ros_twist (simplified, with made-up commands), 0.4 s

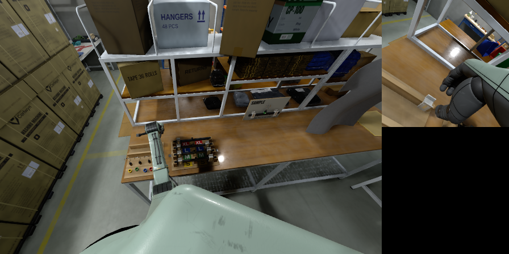R 497 -534 130, -1 0 -100, 47 -88 -1, 33, tips 19 30 149, 31 82 150, 8 83 150, -13 48 80. Base. Head -69 49. Camera 59 -73 911, 24 -61 -75, -93 -36 0

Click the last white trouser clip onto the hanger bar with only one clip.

twist: {linear: {x: 0.027, y: 0.010, z: -0.053}, angular: {x: 0.00, y: 0.00, z: 0.00}}
gripper: {position: 0.034}
thumb: {thumb_x: 0.000, thumb_y: 0.000, thumb_z: 0.000}
index: {index_x: 0.000, index_y: 0.000, index_z: 0.000}
middle: {middle_x: 0.000, middle_y: 0.000, middle_z: 0.000}
ring: {ring_x: 0.000, ring_y: 0.000, ring_z: 0.000}
cmd_vel: {linear: {x: 0.000, y: 0.000}, angular: {z: 0.000}}
head: {pan: 0.00, tilt: 0.00}
